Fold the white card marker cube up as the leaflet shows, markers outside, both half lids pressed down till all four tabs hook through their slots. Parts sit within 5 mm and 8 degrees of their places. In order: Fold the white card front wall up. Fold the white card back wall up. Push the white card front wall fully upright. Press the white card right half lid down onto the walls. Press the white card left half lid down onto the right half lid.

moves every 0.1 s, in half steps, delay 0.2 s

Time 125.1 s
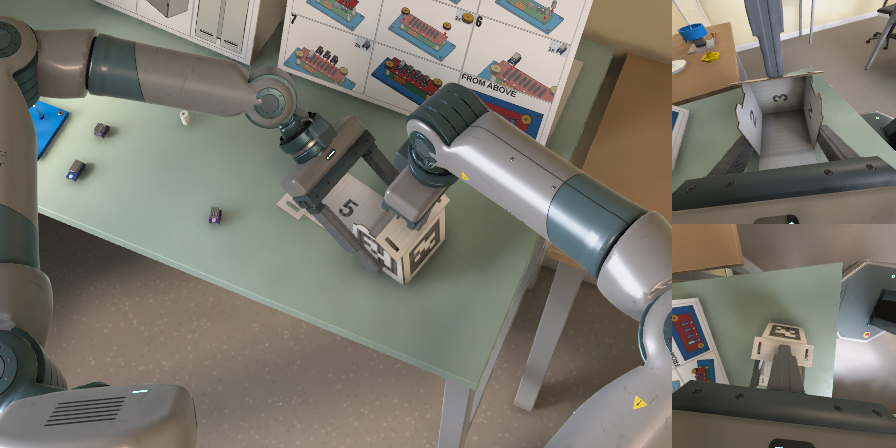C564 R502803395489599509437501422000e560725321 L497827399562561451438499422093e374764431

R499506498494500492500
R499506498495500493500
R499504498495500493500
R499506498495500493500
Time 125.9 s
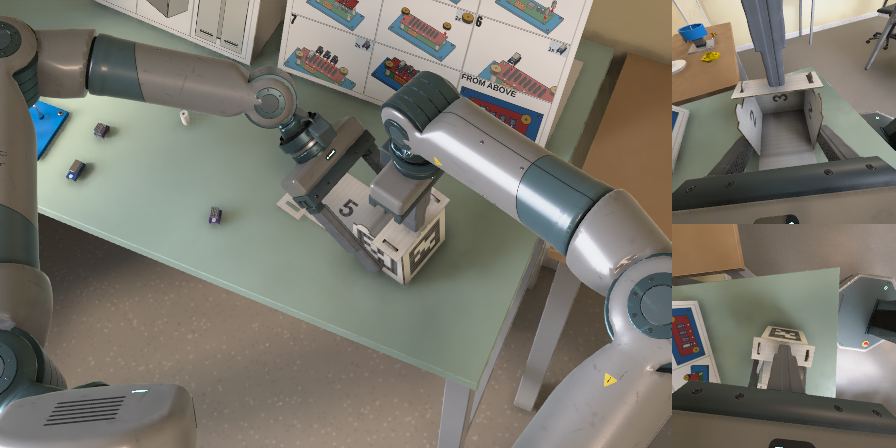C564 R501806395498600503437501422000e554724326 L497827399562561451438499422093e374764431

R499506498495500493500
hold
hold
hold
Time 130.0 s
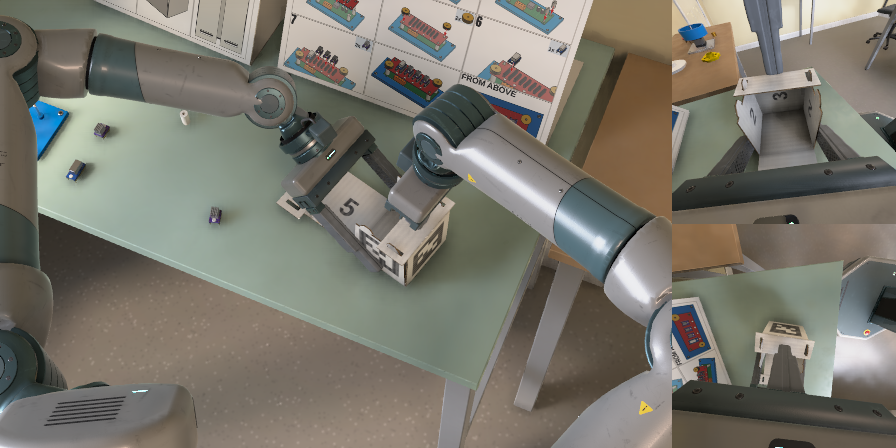C564 R502802395483598514437501422018e565727316 L497827399562561451438499422093e374764431

R497494500522500528540
R497494500522500528528
R498494501524500527500
R497494500524500527500
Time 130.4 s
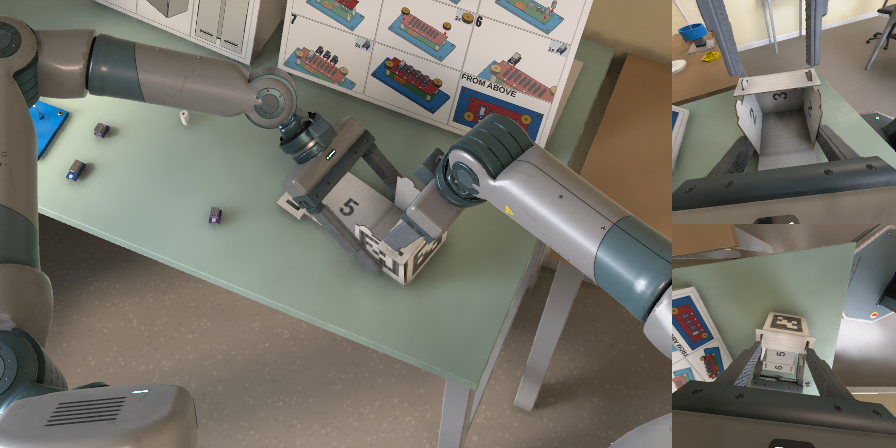C564 R502801395470592525437501422082e572733310 L497827399562561451438499422093e374764431

R497494500524500527500
R497496500522500528500
R498496501522500528500
R500498500524498527500
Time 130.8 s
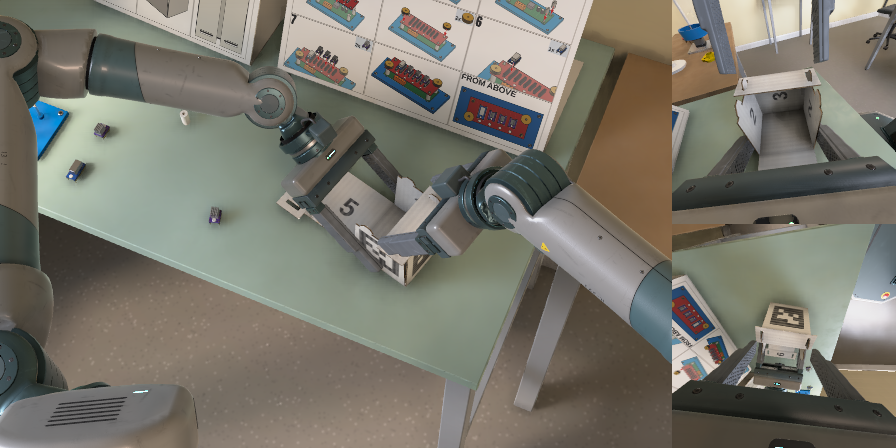C564 R501800395454580538437501423100e581745299 L497827399562561451438499422093e374764431

R502498499523500526500
R502498496515500518500
hold
hold
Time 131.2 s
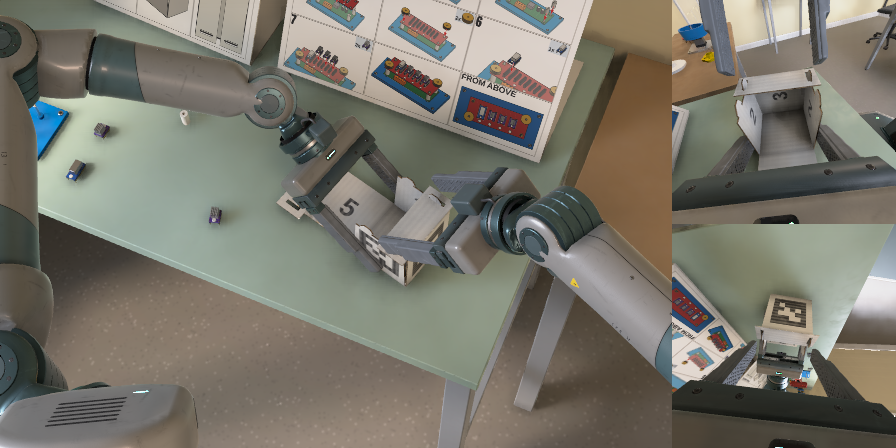C564 R501800396443567547437501422100e586756291 L497827399562561451438499422093e374764431

R497498500501500502500
hold
hold
R500502497
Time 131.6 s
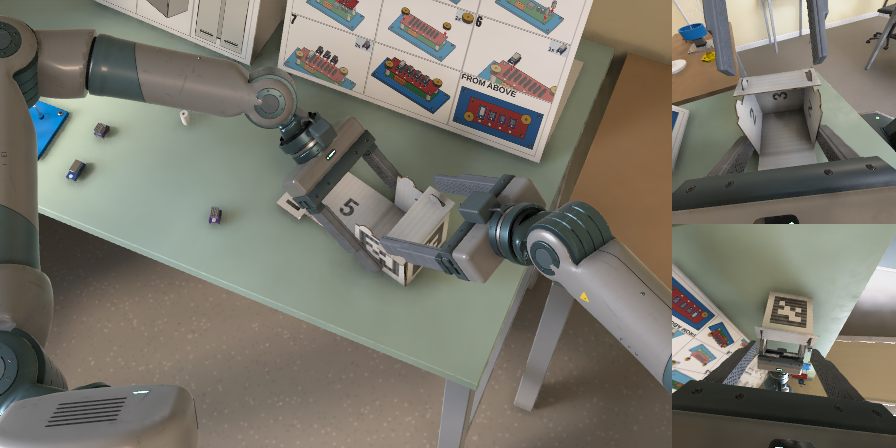C564 R501800396441564549437501422100e586757291 L497827399562561451438499422093e374764431

R499506496
R499510496498500501500
R499512496498500501491
R500510497
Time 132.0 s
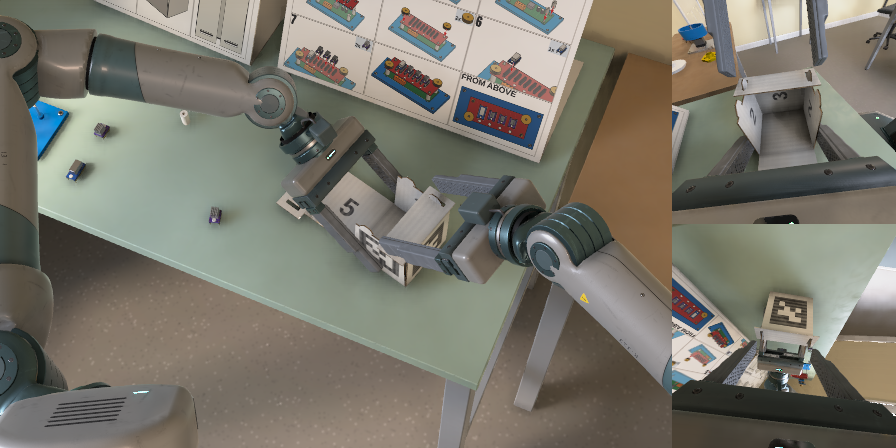C564 R501801396441564549437501422100e586758291 L497827399562561451438499422093e374764431

R499508498
R500506497
R500506497
R500508497
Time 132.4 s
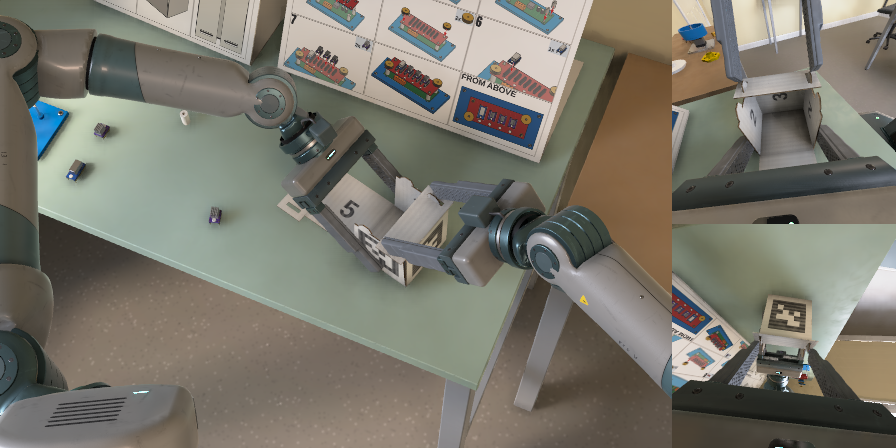C564 R501803395440564548437500422091e586759291 L497827399562562451438499422093e374764431

R500508500
R500510500
R497512500
R497514500
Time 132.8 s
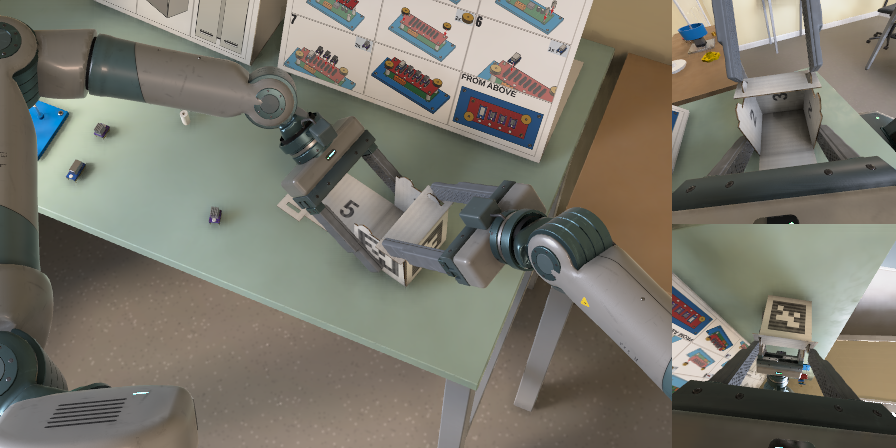C564 R501803395440564549437500422091e587760290 L497827399562562451438499421093e374764431

R496514501
Re496500508
hold
hold
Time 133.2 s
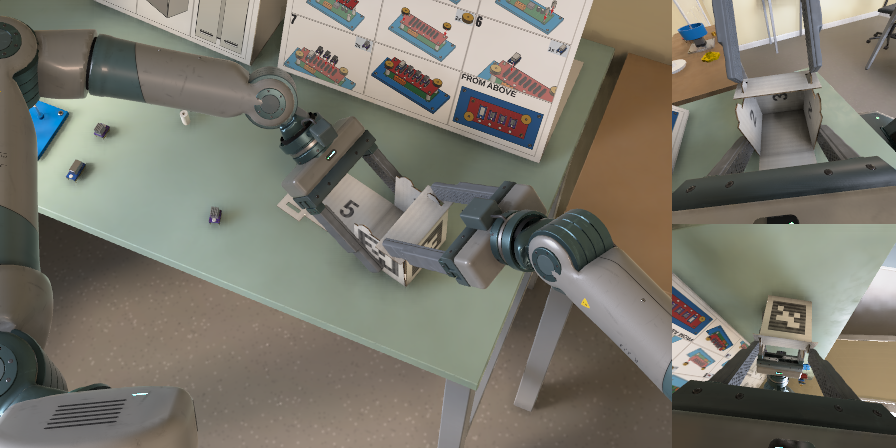C564 R501803395440563549437500422091e587760290 L498827398561562451438499421093e374764431

R496512501500500497500
hold
hold
R499506498
R499502498502500496507
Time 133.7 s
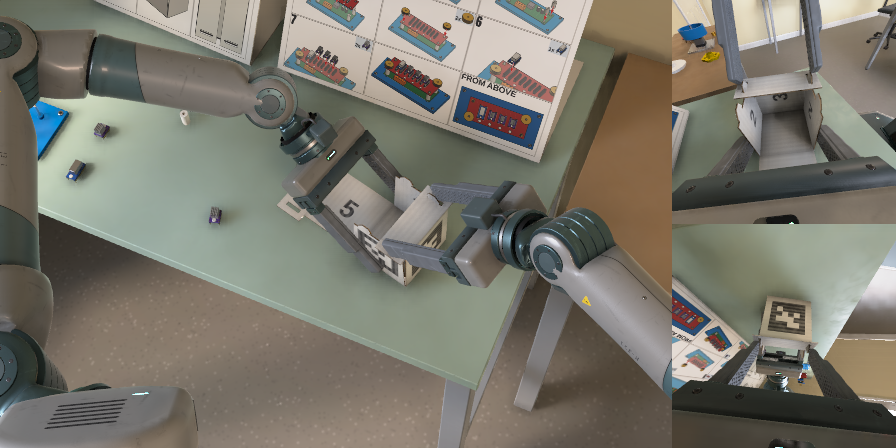C564 R501803395439563548437499422091e586760291 L498827398562562451438499422093e374764431

R500496497
R499488498
R500486497
hold
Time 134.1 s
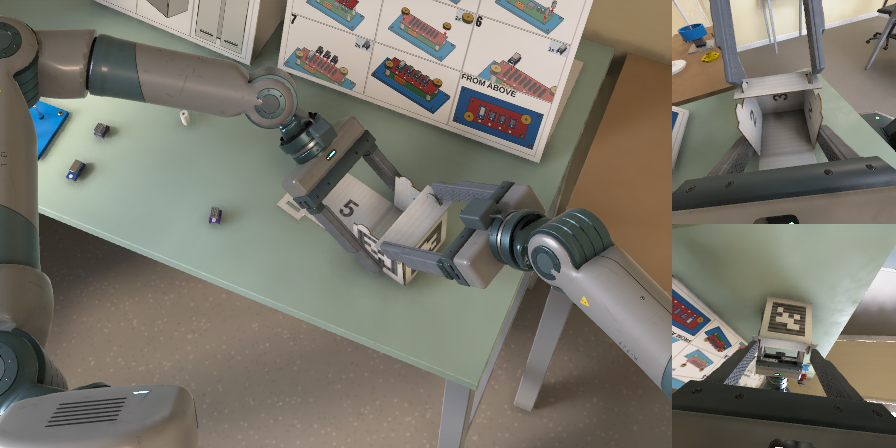C564 R501803395440564548437500422098e587759290 L498827399561561451438499422093e374764431

R496498501
R493502505
R492506506
R492508506
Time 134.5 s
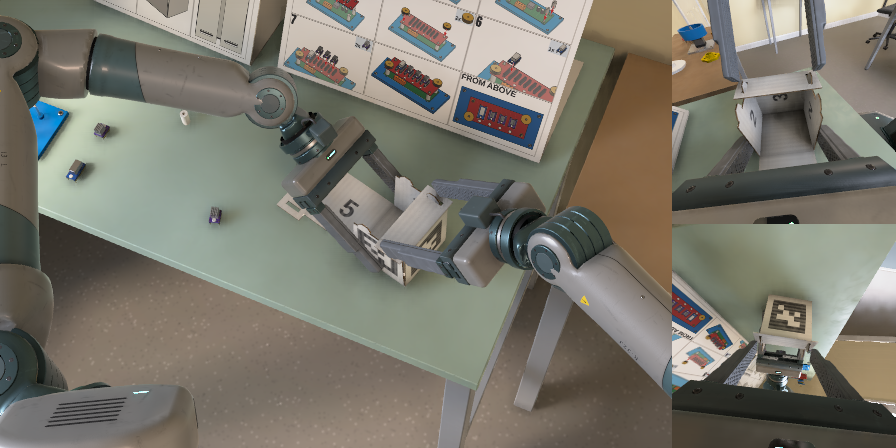C564 R501803396440564548437500422098e586759291 L498827399561561451438499422093e374764431

R492508503
R496506501
hold
hold
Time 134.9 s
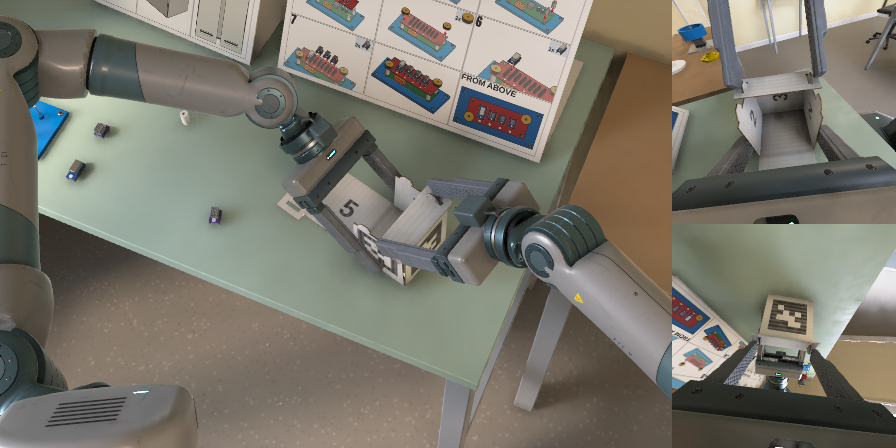C564 R500804397440564548437500422098e586759292 L498827399561561450438499422093e374764431

R502500499500500500493
hold
hold
R499502498
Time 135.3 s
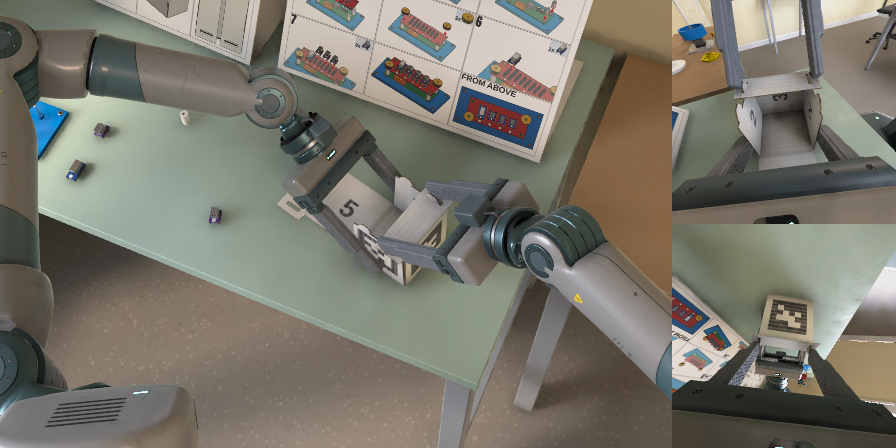C564 R500804397440564548437500422091e586759292 L498827399561561451438499422093e374764431

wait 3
R499504498
hold
R499506498
R498506497
hold
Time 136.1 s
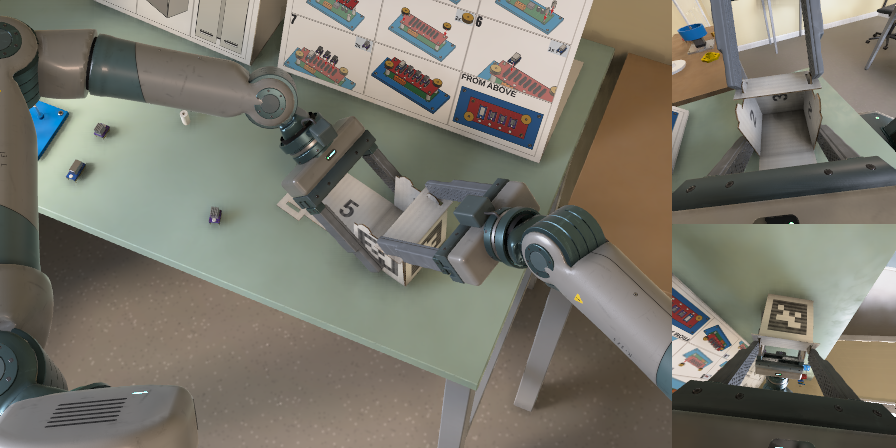C564 R500804397440563548437500422091e586760292 L498827399561561451438499422093e374764431

hold
L499498498500500503516
hold
L499496498
L502496499500500500500
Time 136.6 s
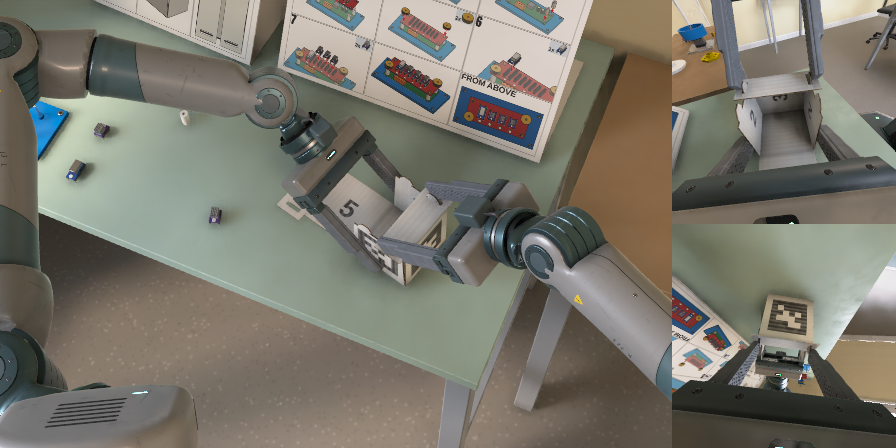C564 R500804397440563549437500422091e586760292 L497827398561562450438499422106e374763431

hold
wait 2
L496496501
L491494504503500500500
L482492510
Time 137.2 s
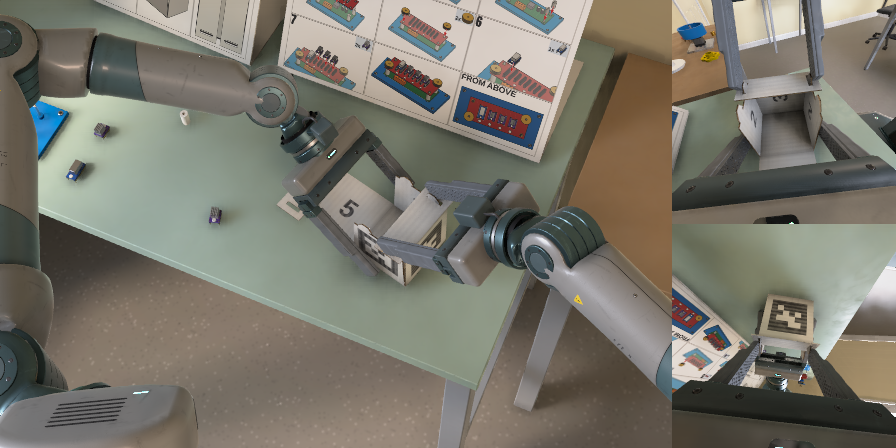C564 R500804397440563549437500422091e586760292 L497827398561562450438498422109e374763431

L477490516
L473490521503502500500
L470488526
L461488532504502502500
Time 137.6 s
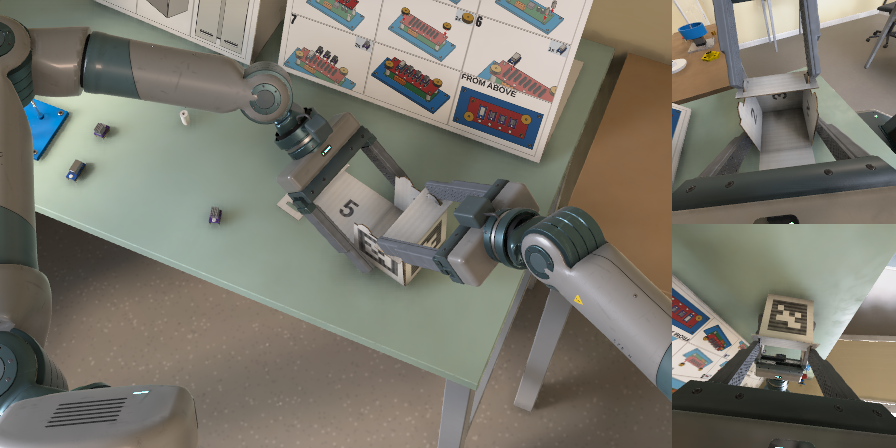C564 R500804397440563549437500422091e586760292 L495826401561563451438499422109e370763430

L450486540504500502500
L440484547505500504500
L431484551503500505460
L430488554503500505460e449490487
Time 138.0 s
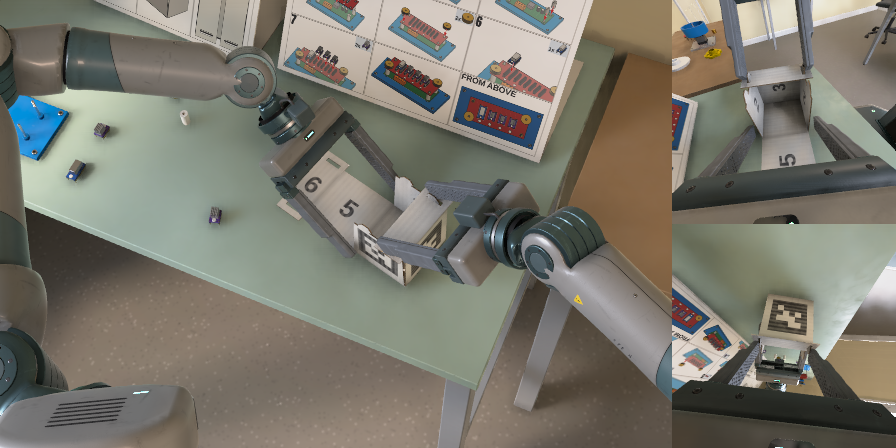C564 R500804397440563549437500422091e586760292 L489824405560564452437500422109e366762429

L430492554503500505460
L438496551503500505460
L443498545503500505460
L448500541502500503472
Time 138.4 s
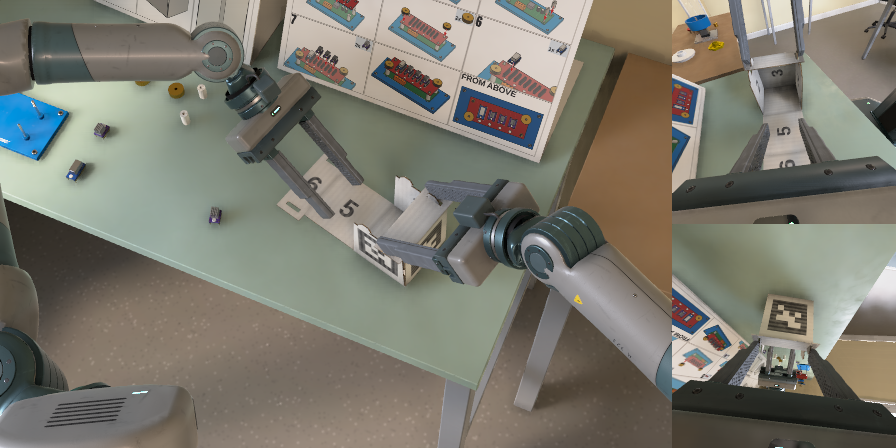C564 R500804397440563549437500422091e586760292 L475822416558567454437500422037e354761426

L450502540502500503500
L452502539502500503500
L458502537503500505500
L466504529
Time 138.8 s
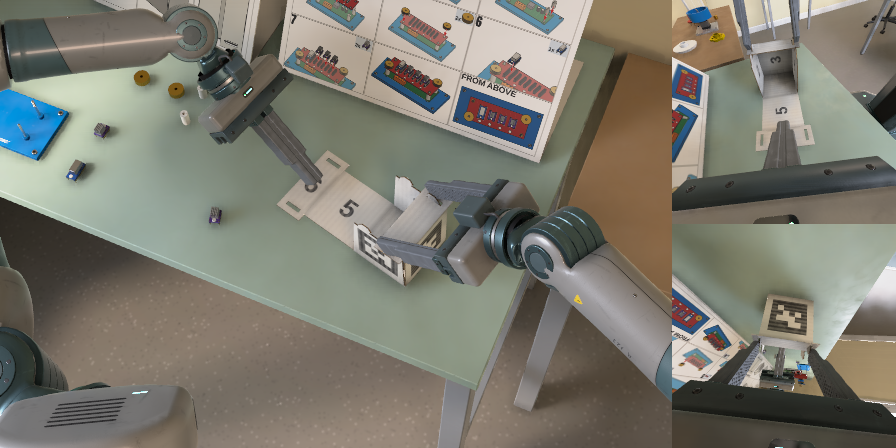C564 R500804397440563549437500422091e586760292 L466822423557568454438500422000e349761423

L473506521503500505500
R501504494 L483506514
R503502493 L488506511
R506502491e501502502 L492508506e504496502
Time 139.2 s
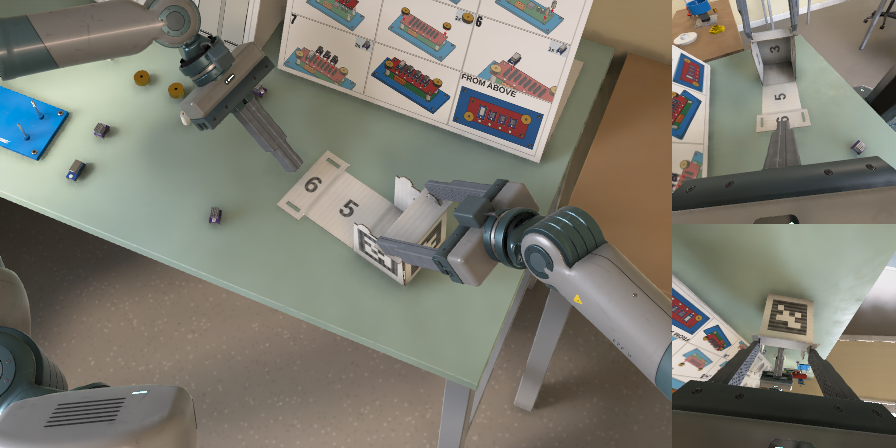C564 R500804397440563549437500422091e586760292 L460823428556570455438500422000e347761422

R508502490499500498500 L492512503
R508502490 L496512501
R508502490 L498512501
R509500489
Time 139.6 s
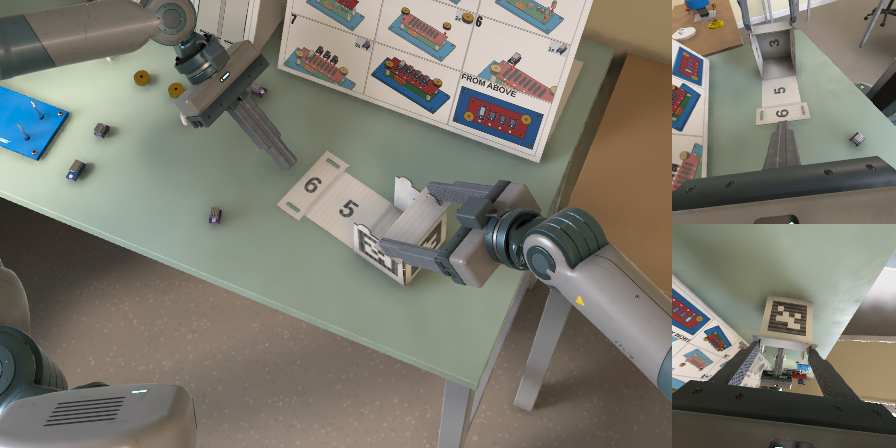C564 R500804396440563549437500422091e586760291 L459825429555571456438500422000e347761422

R509500489
R511498488
R510500490
R509500491
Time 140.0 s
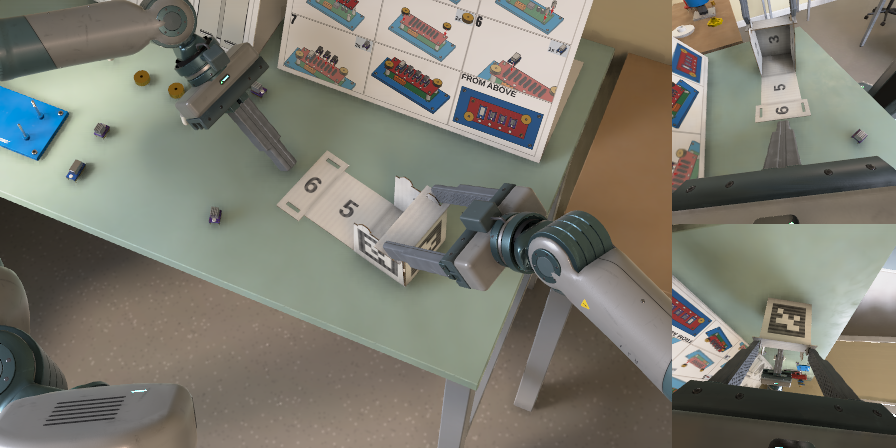C564 R502804395440564548437500422091e587760289 L459827430555571456438500422000e347761422

R507500493
hold
hold
hold
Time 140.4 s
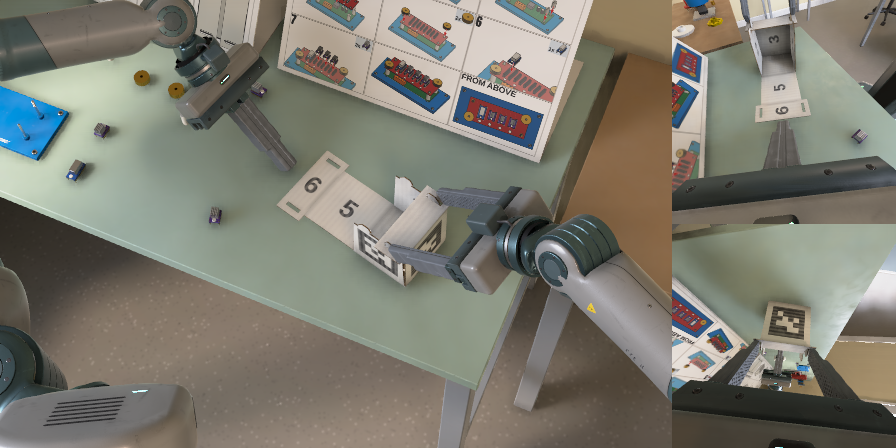C564 R504804394440564548437500422091e588760288 L459826430555571456438500422000e347761422

hold
R499500498
R497502500
hold
R499502498
hold
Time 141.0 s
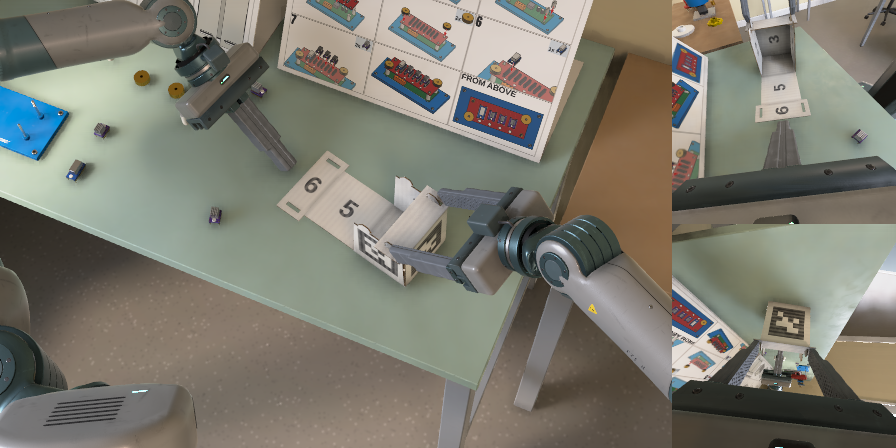C564 R503804394440564548437500422091e587760288 L459826430555571456438500422000e347761422

hold
R502502496
R503502493
R504502492
R507502493
R507502493
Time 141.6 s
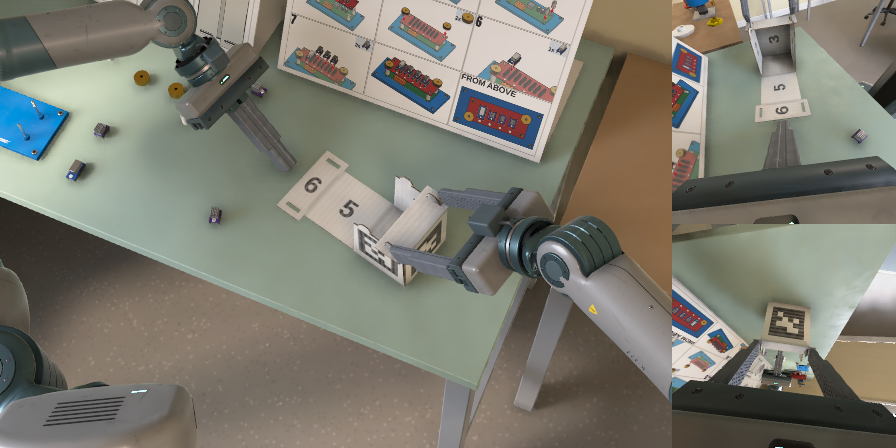C564 R504804393440564549437500422091e588760287 L459827430555571456438500422000e347761422

R508504490
R508500490
R508498487
R508498490
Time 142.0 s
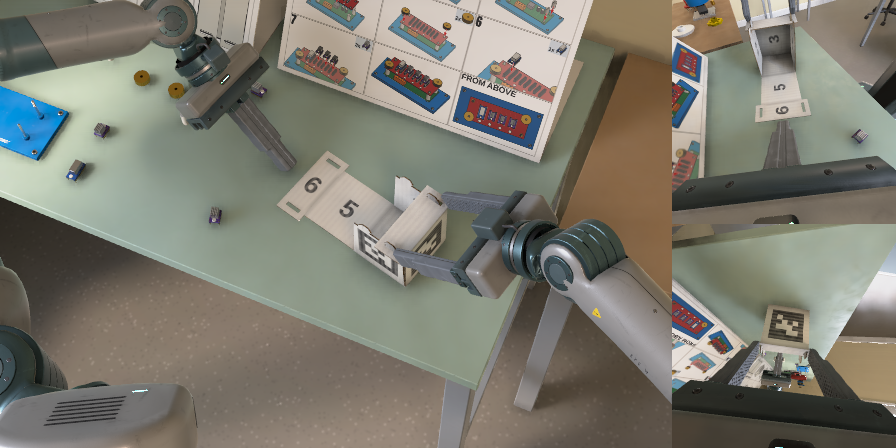C564 R505805392440564548437500422091e588761286 L459827430555571456438500422000e347761422

R508498490
R507500493
hold
R504500495
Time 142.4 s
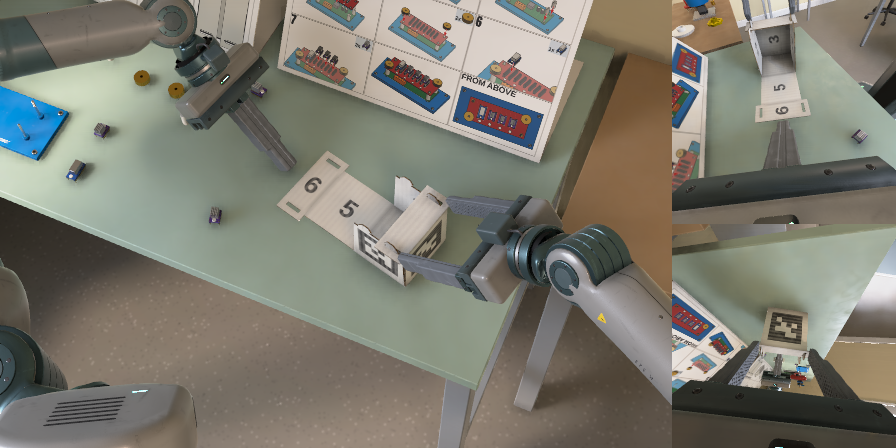C564 R507805391440564548437500422091e589761284 L459826430555571456438500422000e347761422

R502498496
hold
hold
R500498497500500500535
hold
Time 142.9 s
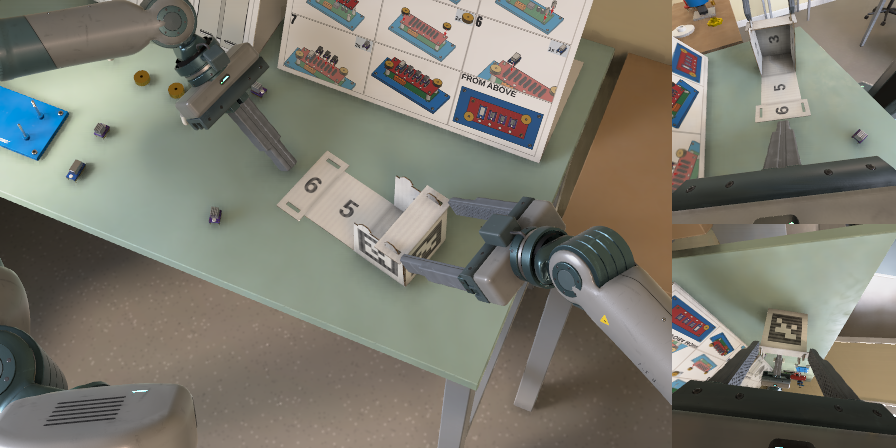C564 R507805391440564548437500422091e589761284 L459826430555571456438500422000e347761422

hold
hold
R499498498
R497500500
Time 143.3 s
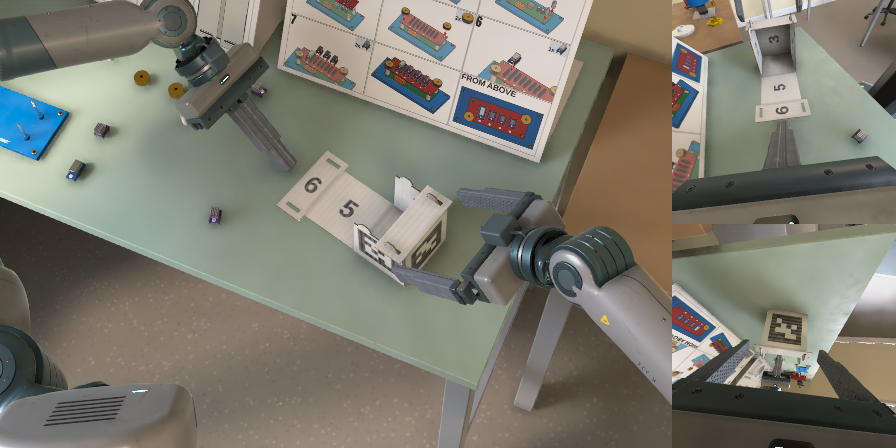C564 R507805391440564548437500422126e589761284 L459827430555571456438500422000e347761422

R495500503
R490502507
R484504509
R481504511
R482504513
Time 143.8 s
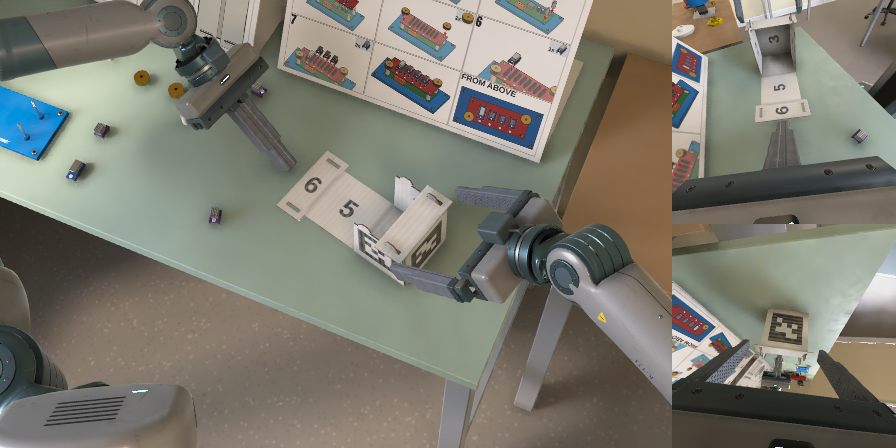C564 R506806392440564548437500422126e588761286 L459827430555571456438500422000e347761422

R482504513
R484506511e493498522
R484506511
R486504512
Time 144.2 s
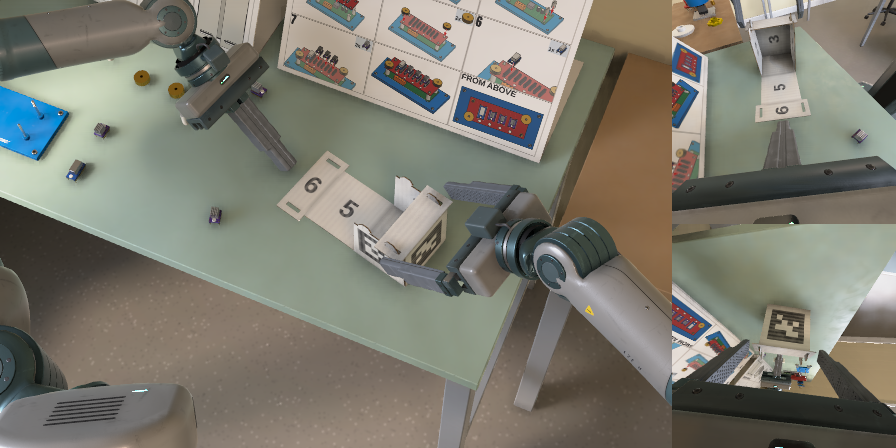C564 R502807394440564548437500422126e587761289 L459827430555571456438500422000e347761422

R487502509
R489502505
R492502503
hold
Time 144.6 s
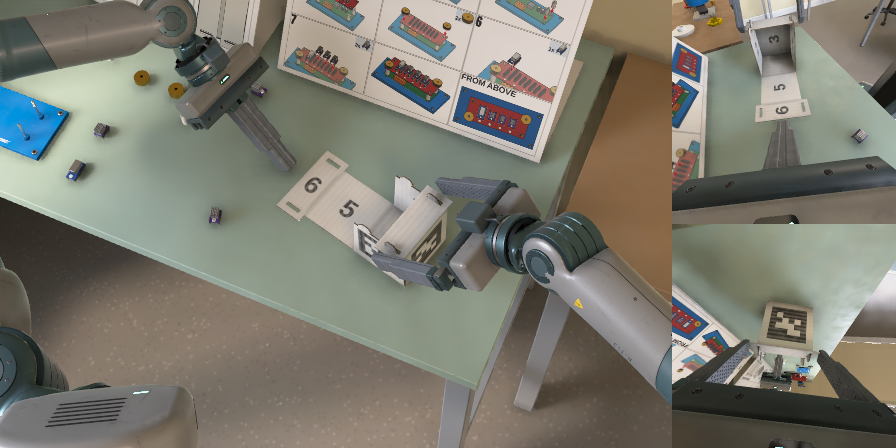C564 R500808396440564548437500422126e586761292 L459827430555571456438500422000e347762422

hold
hold
R499498496500500500497
hold
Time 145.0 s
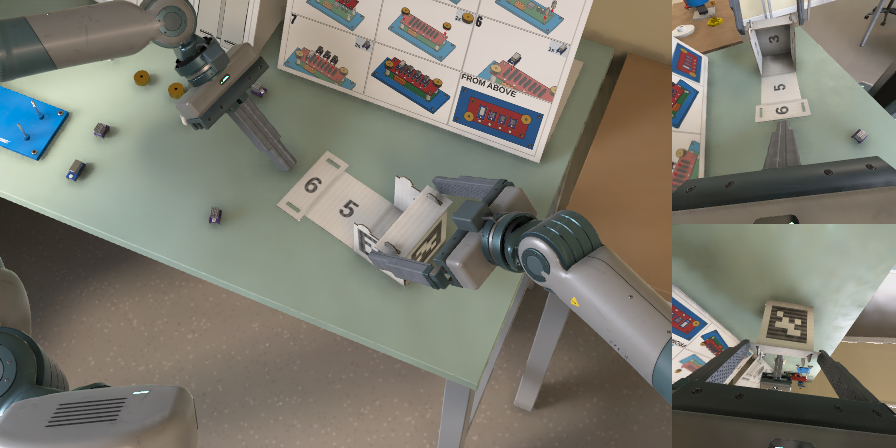C564 R500808397440564548437500422126e586761293 L459827430555571456438500422000e347762422

R500498497500500500497
hold
R500498497502500499497
hold
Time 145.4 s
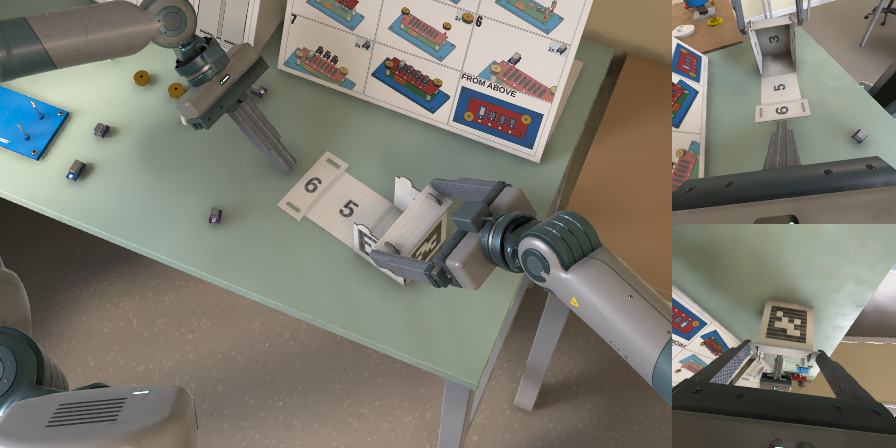C564 R500808397440564548437500422120e586761293 L459827430555571456438500422000e347762422

R500498497500500500497
hold
R500498497500500500497
hold
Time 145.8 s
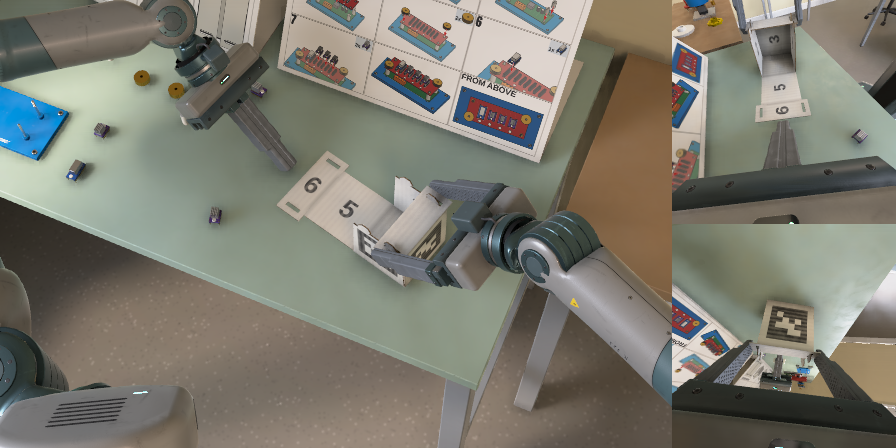C564 R500808397440564548437500422114e586761293 L459827430555571456438500422000e347762422

hold
hold
R500496497502500503497
R504496495503500505500
R505492494505500507500
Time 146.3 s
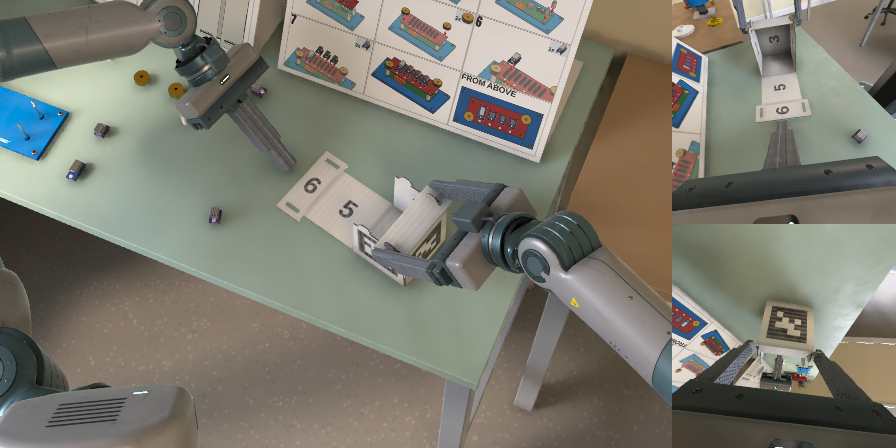C564 R500808397440564548437500422113e586761292 L459827430555571456438500422000e347762422

R506490491507500507500
R506488491509500509500
R506488491509500509500
R508490490510500510500
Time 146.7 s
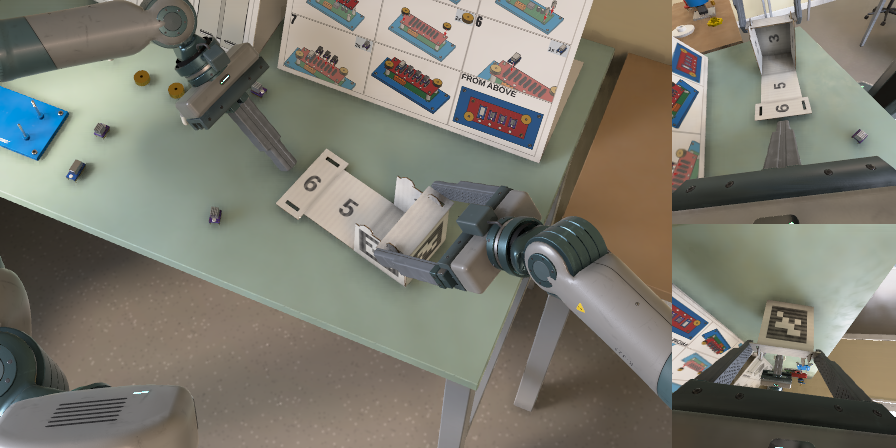C564 R500807396438561550437500422113e587763290 L459827430555571456438500422000e347762422

R508490490510500510500
R508492490511500512500
R509494491508500511500
R507496493508500511500
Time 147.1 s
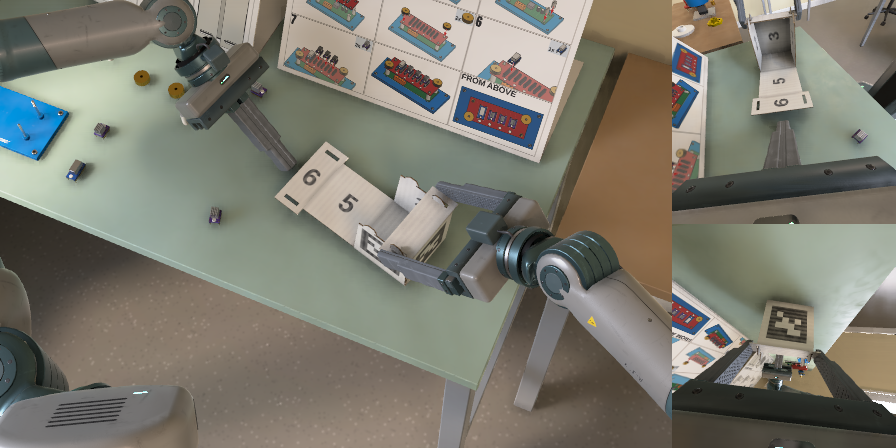C564 R502806395435554553437501422113e588769285 L459827430555571456438500422000e347762422

R507496493509500509500
R506496491507500507500
R504496492506500505500
R501496494503500505500
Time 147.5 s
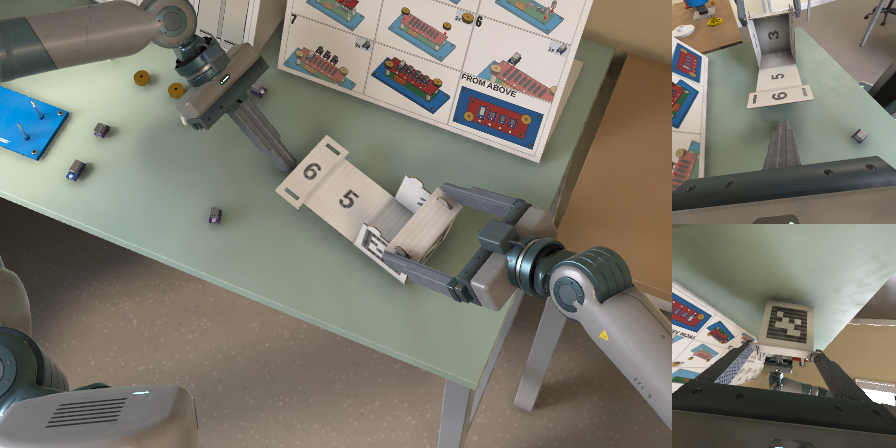C564 R503805394432548555437500422113e589774281 L459827430555571456438500422000e347762422

R500498497
hold
hold
hold
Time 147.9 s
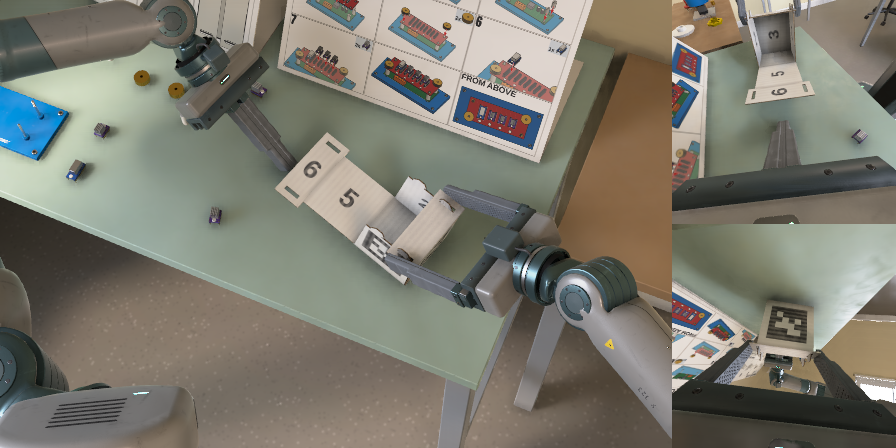C564 R503805393430545556437500422113e589776280 L459827430555571456438500422000e347762422

L507496493499500498500
L514496488497502495500
L517496483495502493500
L519494482494500492500
L516494481494500492500
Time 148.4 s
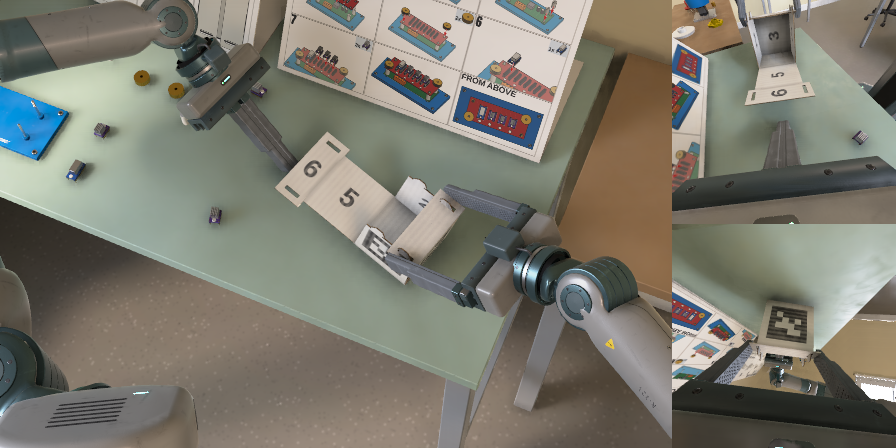C564 R504805393430545556437500422113e589776280 L460826429556569455437500422000e347763423

L517496483494500492500
L516498484494500492500
L516500484494500492500e511506505
R499498498499500498500 L516496484494500492500
